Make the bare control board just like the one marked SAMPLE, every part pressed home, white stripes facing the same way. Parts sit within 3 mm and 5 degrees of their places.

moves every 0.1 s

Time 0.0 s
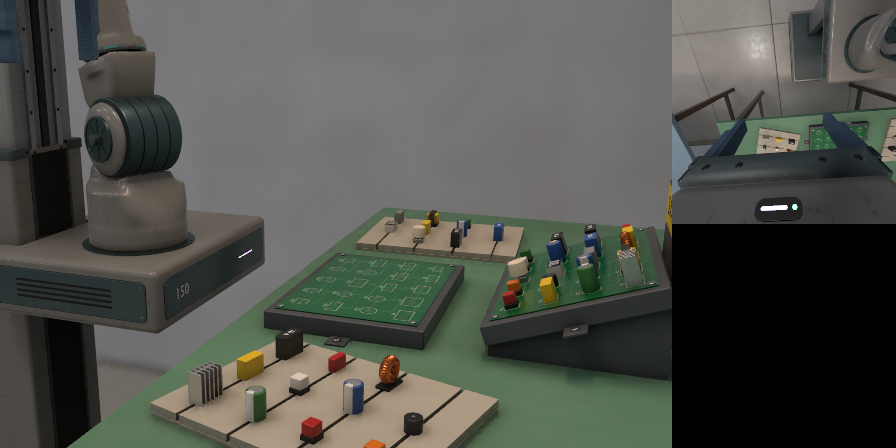C514 R427504447500600500534500594110e408439533

R500500500500500500460
R503503497500504500460
R507509493500510500460
R515518486500519500460
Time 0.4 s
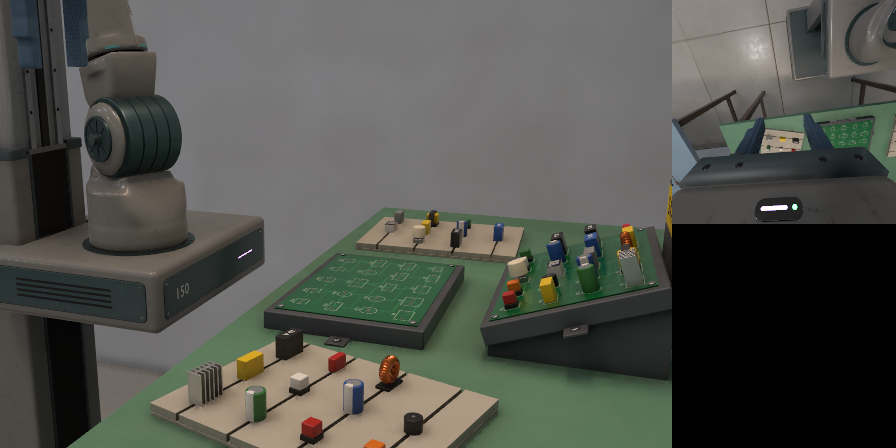C514 R429506445500600500542500591040e410439531

R523528479500527500500
R529535473500531500500
R531538470500533500500
R531538470500533500500
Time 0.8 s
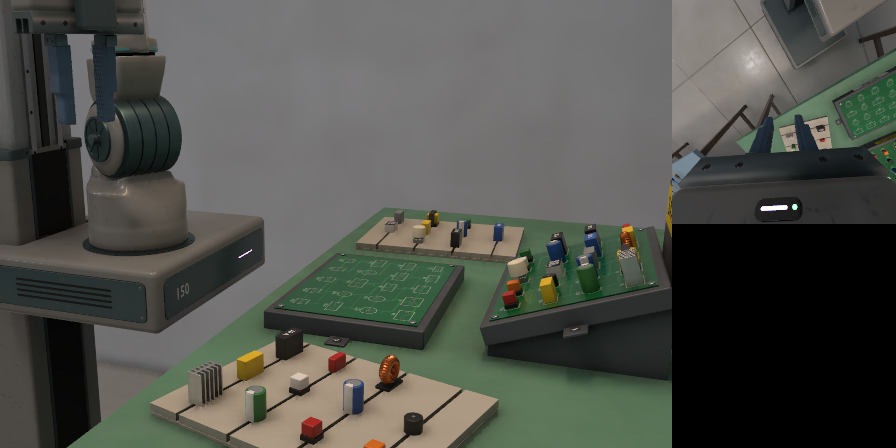C514 R441520434500600500577500564030e424437519

R531537470500533500500
R531538470499533500500
R532538470499533500500
R532538470499533499500
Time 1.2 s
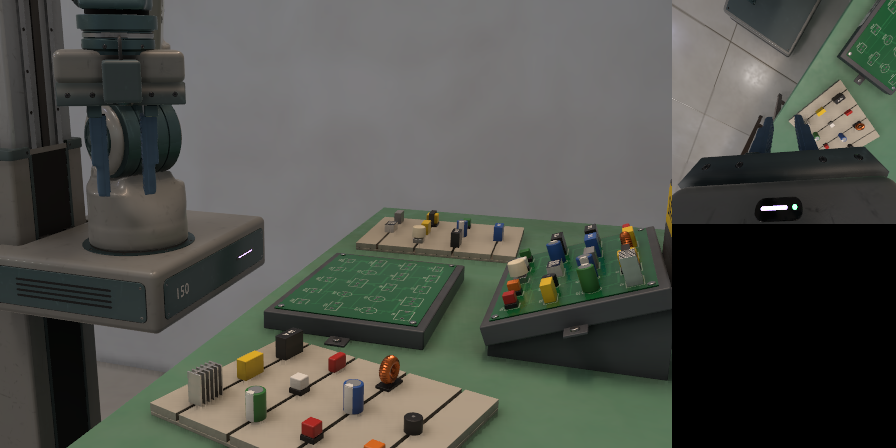C514 R453535422499600501597500523030e441440504

R532538470499533499500
R531539470499533500500
R530540471499532500500
R528542474500532500500
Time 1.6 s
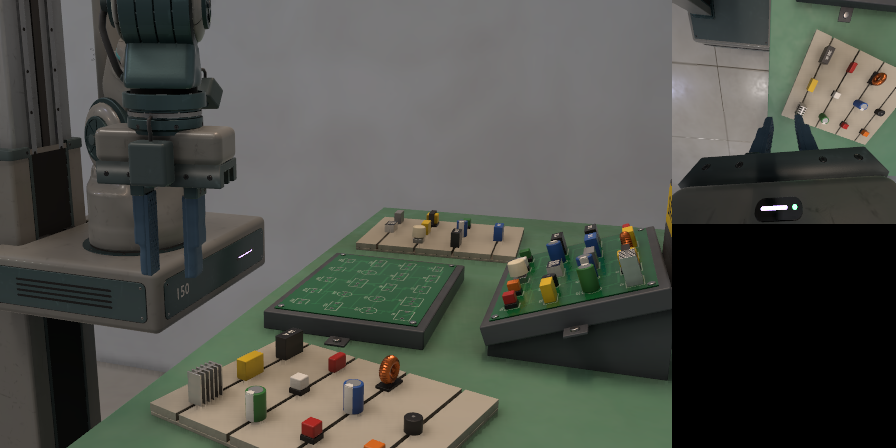C514 R465551410499600500597501478030e458449489

R524544478499533499500
R517538484499529499500
R509528492499523500500
R503516497500514500500
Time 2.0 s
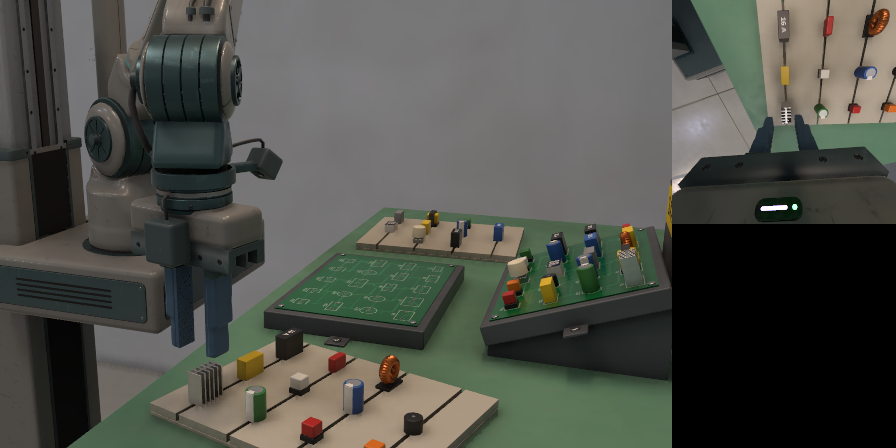C514 R471565405499600500582501443030e469459480

R501511499
R500506499
R500503500
R500501501
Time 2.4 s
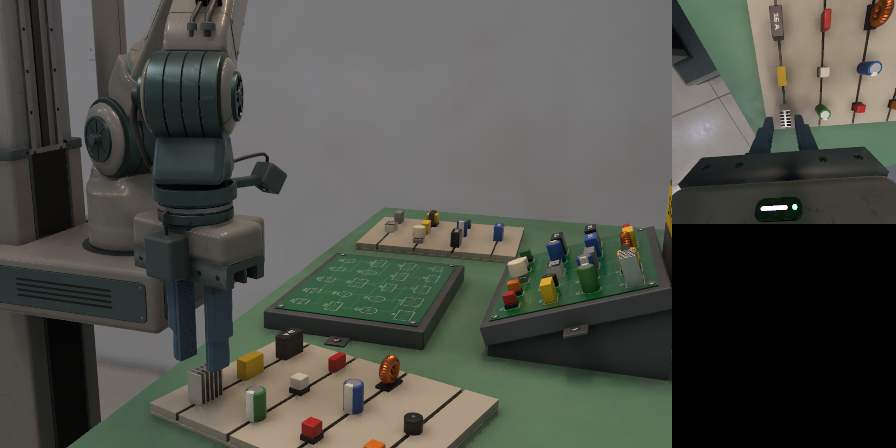C514 R471567405500600500581500442030e471461478

hold
hold
R500500500
R501504500499501500500
R502508500500502500500
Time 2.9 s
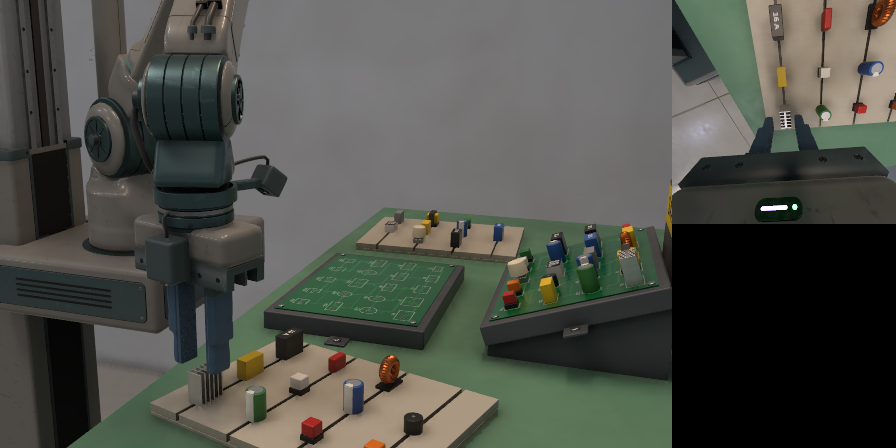C514 R471568405500600500581500441030e471461478

R502511500
R501511500
R500510500
R500509501
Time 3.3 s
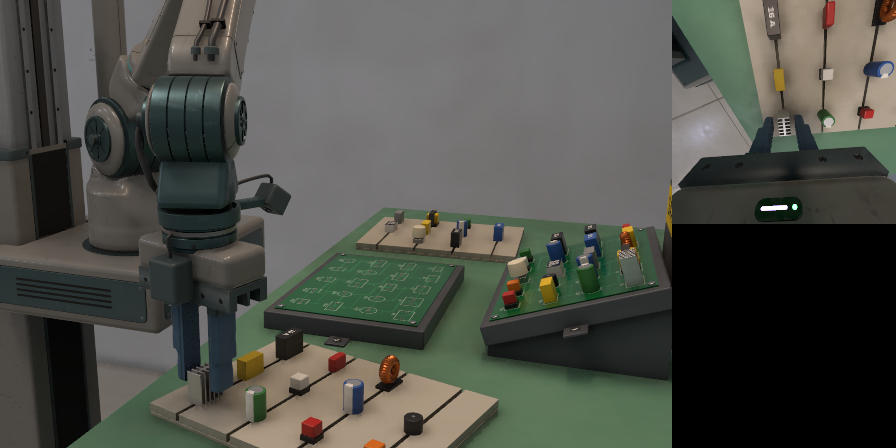C514 R472573405500600500580500440030e472463476

R500506500
hold
hold
R500499500499500500470
hold
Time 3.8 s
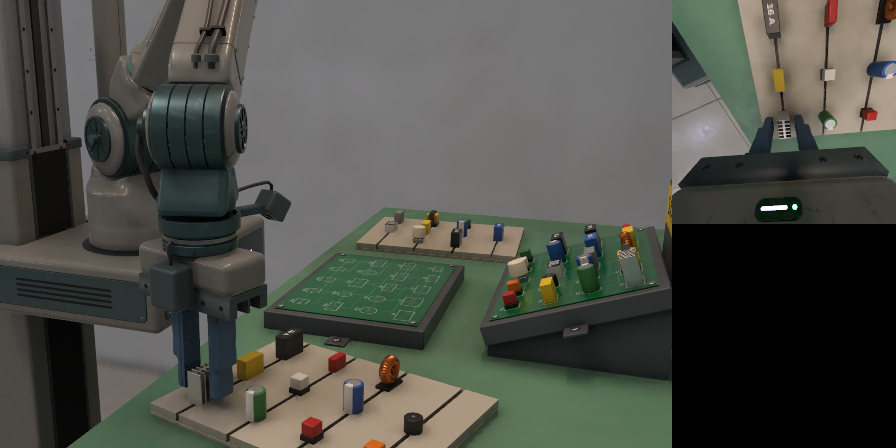C514 R472574405500600500580500440028e472464476

R500500501500500500500
hold
R500499500
R500492500
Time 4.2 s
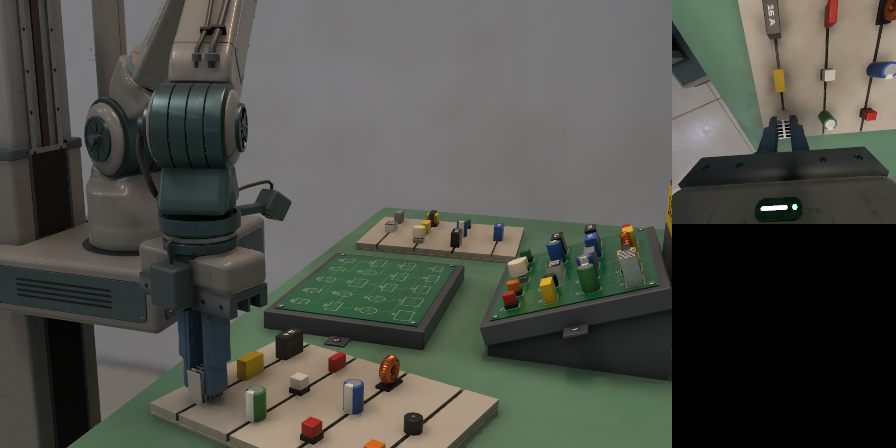C514 R472573405500600500580500440015e472463476

R501482501
R506469505
R513461512
R525466522500498500500
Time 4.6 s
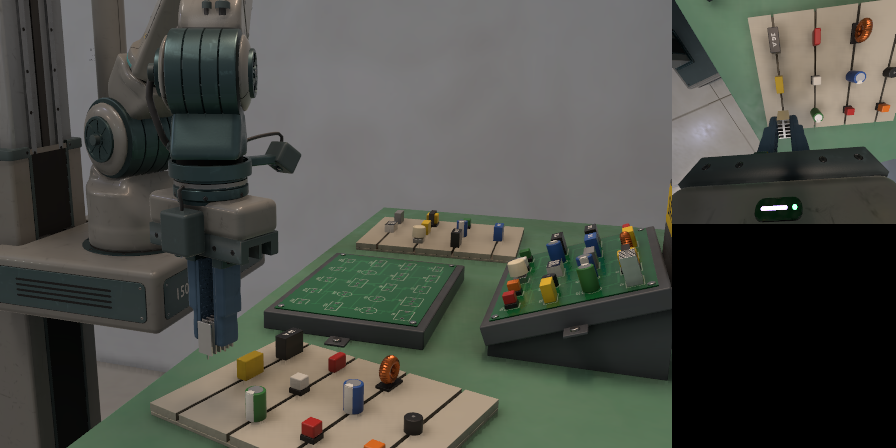C514 R475561408500600500580500440015e470458482

R535479532500496500500
R540491537500494500500
R542497538500493500500
R541499538501492500500
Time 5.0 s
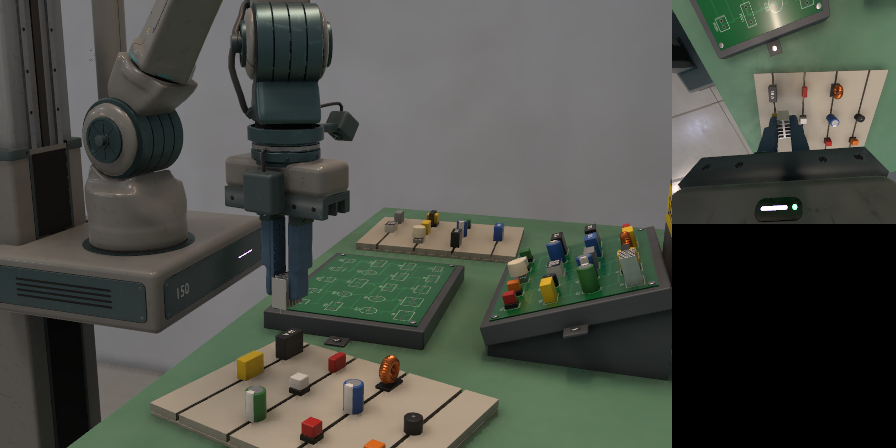C514 R491557423500600499585500448015e471453494

R542500538501492500500
R542500539500491500500e509498524
R542501539500491500500
R541502538500492500500
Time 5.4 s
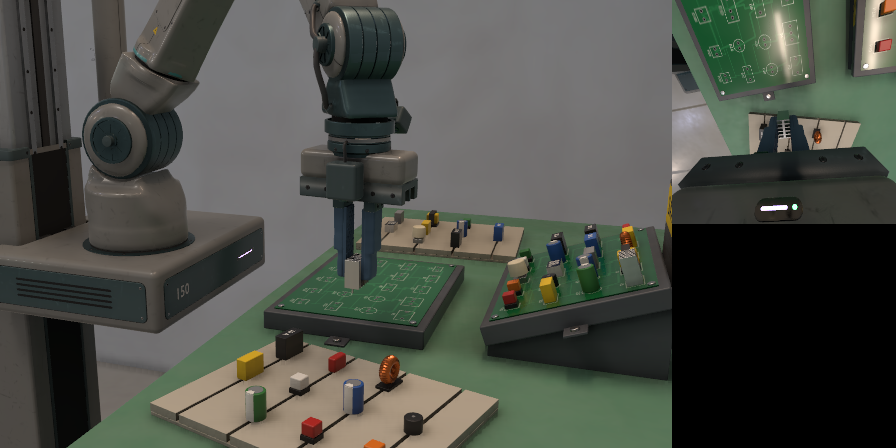C514 R509557438500600500591500458015e475452504

R538503534501492500500
R528505526501493499500
R517507516500495499500
R507508507
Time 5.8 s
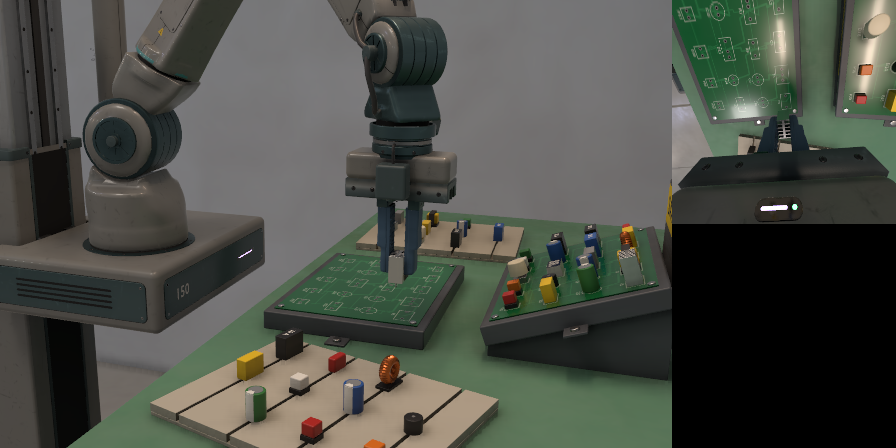C514 R519560447500600500594500466015e478453508

R502507502500499500500
R500505499
hold
R500501500
hold
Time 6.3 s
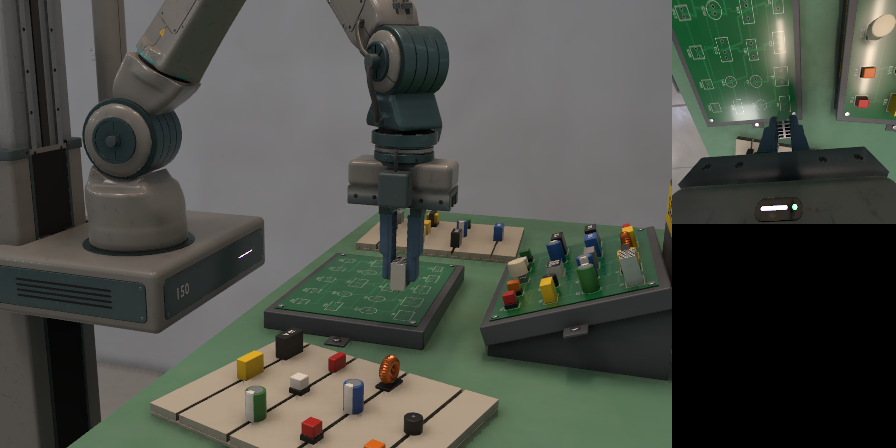C514 R519561447500600500594500467015e479454508

hold
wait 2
R502504503
R504508506
R504512506
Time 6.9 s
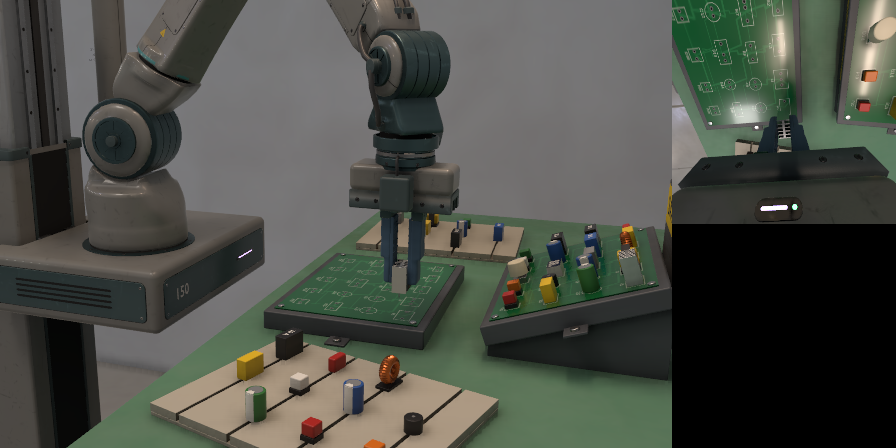C514 R520563448500600500594500467015e480454508

R503513504
R501513502
R500511501
R500509500
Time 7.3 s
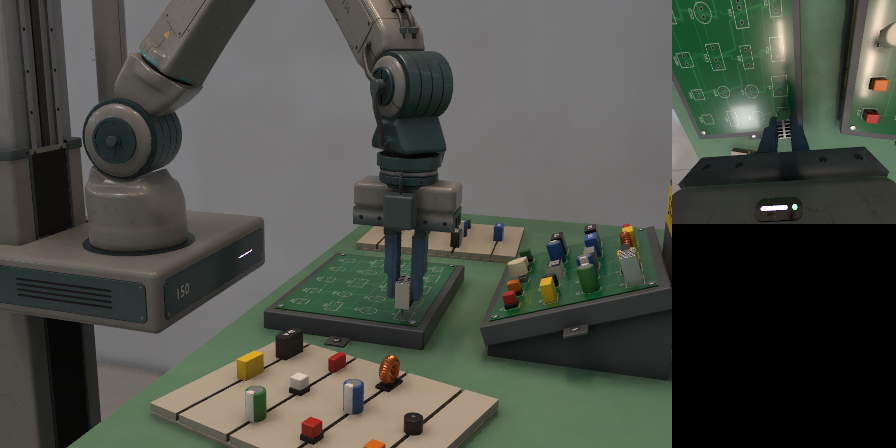C514 R521568450500600500594500467015e482456507

R500507500
R500507500
R500507500
hold
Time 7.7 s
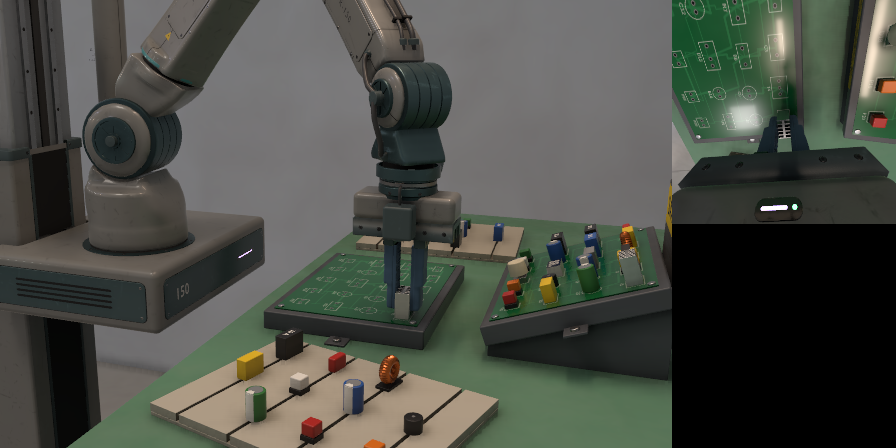C514 R521571449500600500594500467015e483457507

hold
R500500500500500500500
hold
hold
hold
